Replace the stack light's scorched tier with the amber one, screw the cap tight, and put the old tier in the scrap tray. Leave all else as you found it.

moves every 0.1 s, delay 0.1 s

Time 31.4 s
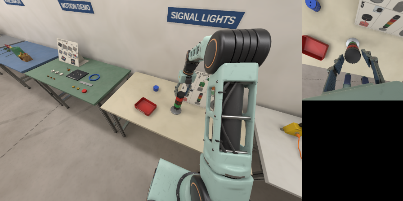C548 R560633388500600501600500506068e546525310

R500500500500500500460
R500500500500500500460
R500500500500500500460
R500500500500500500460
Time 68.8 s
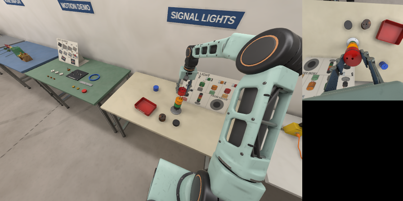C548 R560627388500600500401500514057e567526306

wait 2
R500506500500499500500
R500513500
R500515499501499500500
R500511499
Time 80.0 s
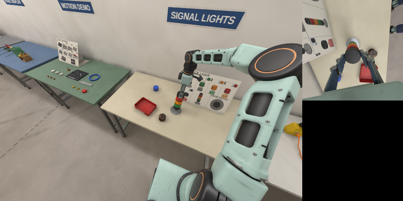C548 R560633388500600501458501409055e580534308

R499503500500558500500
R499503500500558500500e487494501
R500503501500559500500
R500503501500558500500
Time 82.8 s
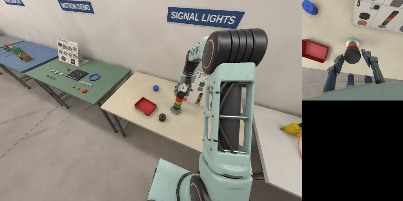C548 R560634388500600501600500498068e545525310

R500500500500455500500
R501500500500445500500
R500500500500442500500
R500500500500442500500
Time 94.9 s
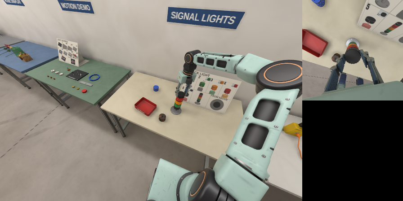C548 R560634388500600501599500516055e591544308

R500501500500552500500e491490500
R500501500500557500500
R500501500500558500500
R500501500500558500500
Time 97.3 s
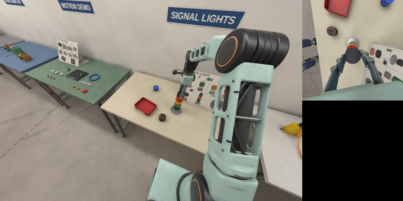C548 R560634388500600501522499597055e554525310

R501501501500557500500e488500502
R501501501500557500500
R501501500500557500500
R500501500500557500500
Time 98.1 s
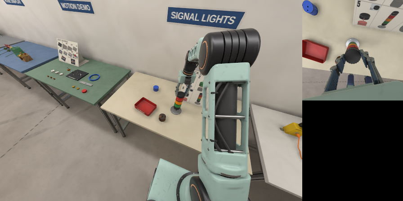C548 R560634388500600501600500497055e543526311

R500501500500500500514
hold
hold
hold
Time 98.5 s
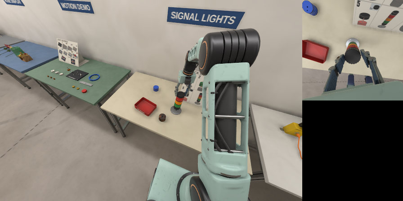C548 R560634388500600501600500497062e543526311

R500499500500496500500
R500500500500476500500
R500500500500454500500
R501500500500444500500
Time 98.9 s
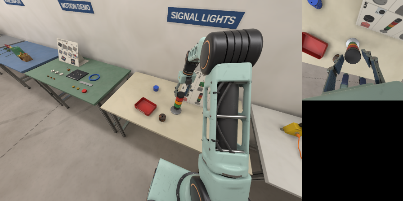C548 R560634388500600501598500521069e544525311

R500500500500443500500
R500500500500442500500
R500500500500443500500
R500500500500443500500
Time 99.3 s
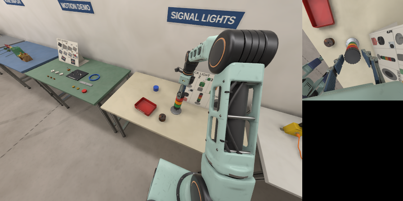C548 R560634388500600501548499588069e550525310

R500500500500442500500
R500500500499443500500
R500500500499443500500
R500500500500442501500
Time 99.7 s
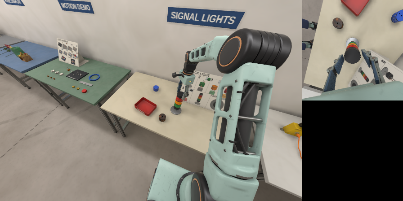C548 R560634388501600501474500597069e556525309

R500500500500442501500
R500500500500443500500e518504499
R500500500500443500500
R500500500500443500500
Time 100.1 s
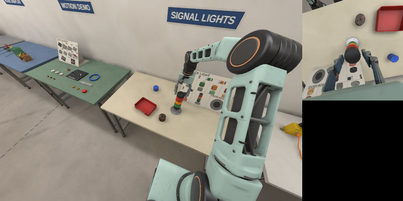C548 R560634388500600501405500533069e563527309

R500500500500443500500
R500501500500443500500
R500500500500442500500
R500500500499443500500
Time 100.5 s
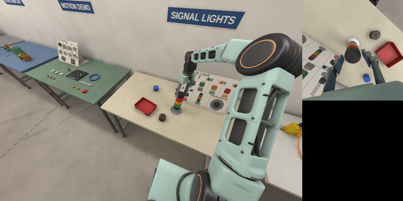C548 R560634388500600501409501459069e569529308

R500500500499443500500e518510500
R500500500500442500500
R501500500500443500500
R500500500500443500500
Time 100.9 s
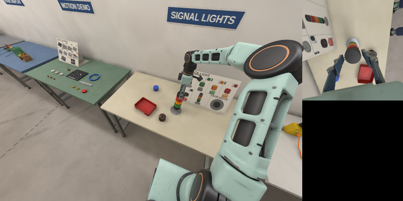C548 R560634388500600500483500401069e576532308

R500501500500443500500
R500500500500443500500
R500500500500443500500e517513500
R499500500500442501500
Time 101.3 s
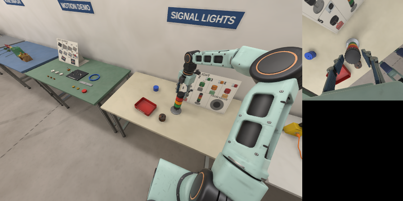C548 R560634388501600500563500423069e582536308

R500501500500442500500
R500500500500442500500
R499500500500447500500
R501500500500467500500
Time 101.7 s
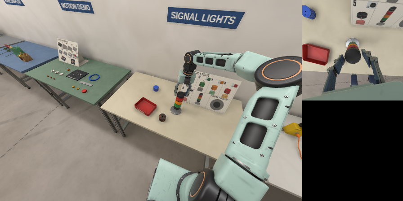C548 R560634388500600501600500498069e589542308

hold
R499500500
hold
R500500500500500500460
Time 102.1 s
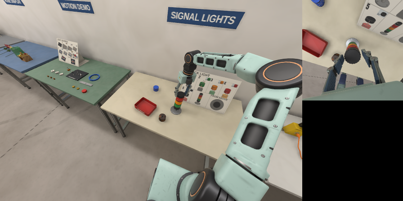C548 R560634388500600500598500517069e590543308

R500500500500500500460
R500500500500500500460
R500500500500500500460
R500500500500500500490
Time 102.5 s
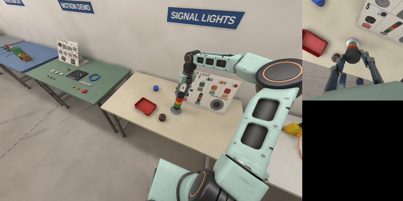C548 R560634388500600500598500517056e590543308

R500500500500500500490
R500500500500504500490
R500500500500524500500
R500500500500545500500e493492500
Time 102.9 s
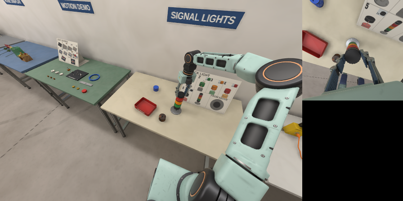C548 R560634388500600500599500511056e590543308

R500500500500555500500
R500500500500556500500
R500500500500557500500
R500500500500557500500
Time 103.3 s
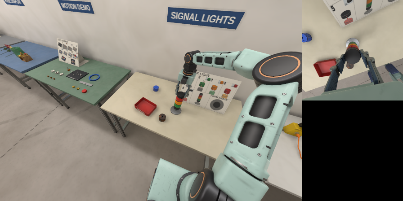C548 R560634388500600500576500435056e586539308

R500500500500557500500e487491500
R500501500500556500500
R500501500500556500500
R500501501500557500500
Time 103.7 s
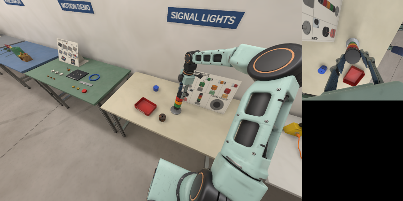C548 R560634388500600500501500400056e580534308

R500501501500557500500
R500501501500557499500
R500501501500557499500e486494501
R500501501500557500500
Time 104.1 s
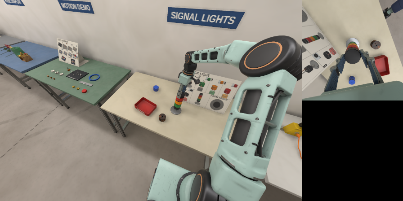C548 R560634388500600500425500434056e573530308

R500501501500556500500
R500501501500556500500
R500501501500557500500
R500501501500557500500
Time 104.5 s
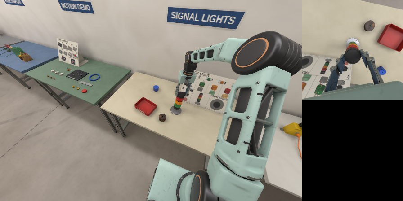C548 R560634388500600500401500513056e566528309

R500501501500557500500
R500501501500556500500
R500501501500556499500
R500501501500557499500e487498501
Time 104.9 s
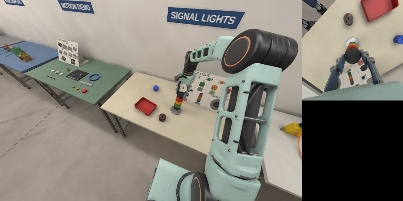C548 R560634388500600500436499577056e559526309

R500501501500557499500
R501501501500557500500
R501501501500556500500
R500501501500557499500
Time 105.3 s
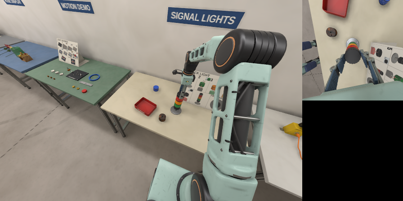C548 R560634388499600501527499596056e553525310

R500501501500557499500
R500501500500555500500
R500501500500550500500
R500501500500545500500
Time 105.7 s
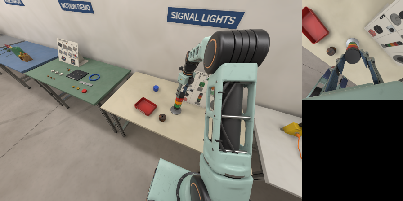C548 R560634388500600501589500546056e546525311

R500500500500536500500
R501500500499528500500
R500500500499517500500
hold
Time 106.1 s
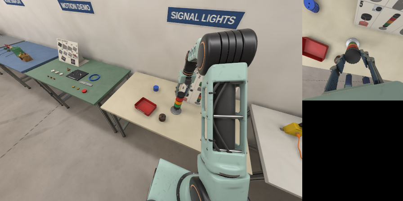C548 R560634388500600500600500501056e542526311

hold
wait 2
R500500500500502500523
hold
hold
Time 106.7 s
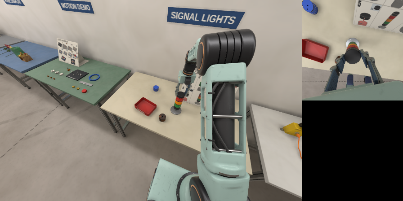C548 R560634388500600500600500498059e541526311

hold
hold
hold
R500495500
R500485500
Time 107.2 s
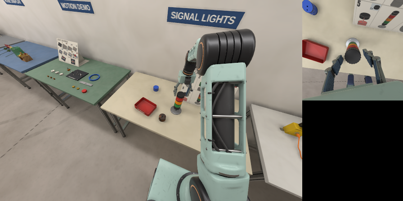C548 R560634388500600500600500497078e541526311

R497475497500498500500
R491468493500493500500
R479472486500483500500
R465485477500471500500
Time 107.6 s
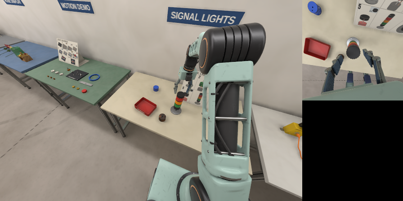C548 R559627387500600500600500500078e541522307

R457503471500462500500
R456520469500456500500
R460535472499455500500
R466546477499455500500
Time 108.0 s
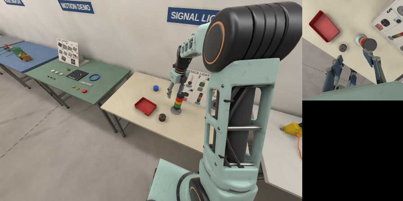C548 R541625376500600501585499552078e537514298

R473552482499455500500
R480557485499454500500
R487555490500460501500
R493549494500470501500
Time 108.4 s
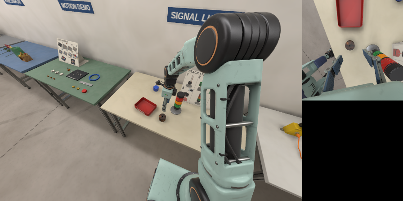C548 R529647368501600500533500595078e536519303

R497537497500481500500
R498524499501491500500
R499513500
R500504500500500501500
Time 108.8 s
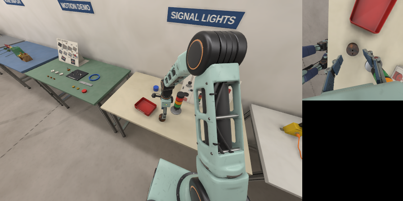C548 R527663366501600500502500600078e536526311

hold
hold
R500500500
hold
hold
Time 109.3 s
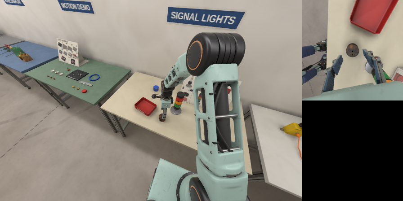C548 R527665366500600500501500600078e537527312

R500510500
R499521500
R499531500e499519516
R499534500e498522517
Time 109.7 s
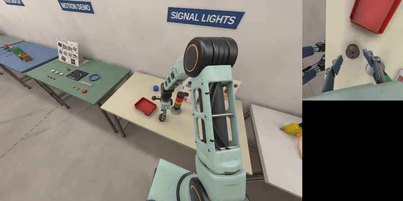C548 R527671366500600500501500600078e536530314

R499529499e498519514
R499519500e498513509
R500509500e499506504
Re499502501
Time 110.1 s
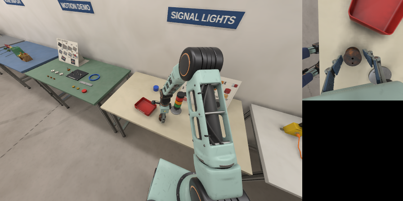C548 R526682366500600500501500600078e536537320

hold
hold
hold
R500500500500500500460
R500500500500500500460
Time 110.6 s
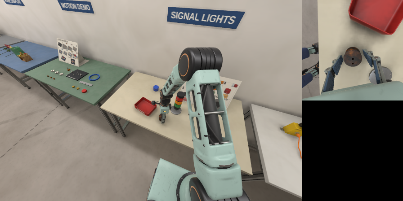C548 R526682366500600500501500600078e535538320

R500500500500500500460
R500500500500500500460
R500500500500500500460
R500500500500500500490
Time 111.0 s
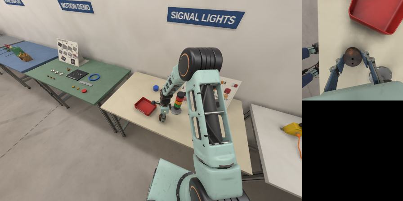C548 R526682366500600500501500600057e535538320

R500499500500500500490
R500490500500500500490
R499480501500498500500
R493468506500492500500
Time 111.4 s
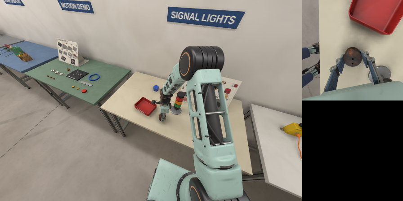C548 R526679366500600501501499600057e535536319

R485463513500484500500
R473467524500476499500
R463477533500471499500
R456489539499468500500e492522517
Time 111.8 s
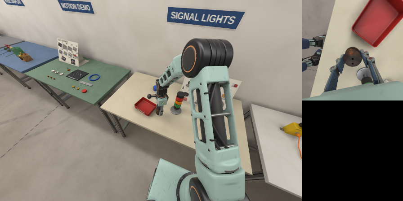C548 R518665374500600501473499596057e535531315

R453497540500467501500e490532523
R455504539501469501500e486537522
R458507535501473500500e484539519
R467507528501482500500e485534515
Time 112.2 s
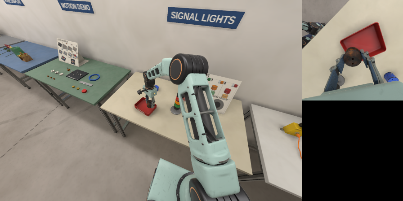C548 R499664391500600499432501573057e530544324

R478506520501492501500e487524509
R489504510501497501500e493513504
hold
hold
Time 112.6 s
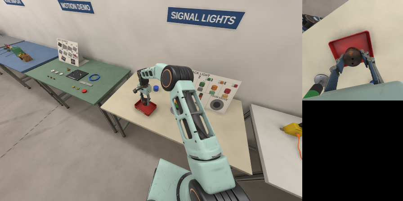C548 R490667398500600500423500564057e525556328

R500499501
hold
R500500500
R500501499
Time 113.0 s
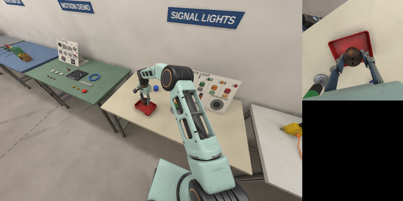C548 R490667398500600500423500564057e525556328

R501510499
R501520498
R500528498
R500531498501500500500
